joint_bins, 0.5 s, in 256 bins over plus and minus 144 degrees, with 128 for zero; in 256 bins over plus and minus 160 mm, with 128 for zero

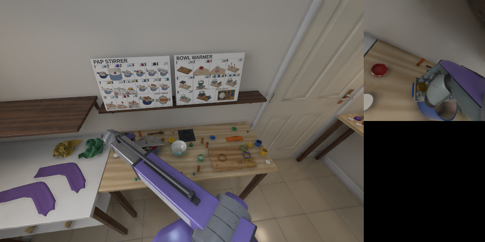R joints -25 81 178 -36 -70 78, 732 209 107, 0 0 -100, 72 -69 0, 18, tips 15 30 122, 25 62 122, 7 64 123, -8 28 65, -17 31 57. Torso joints 708. Base. Camera 31 137 892, 66 -31 -69, -43 -90 0

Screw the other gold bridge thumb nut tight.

128 128 128 128 128 128 59 126 103 138 130 140 131 129 143 134 128 128 130 127 128 127 128 128 128 128
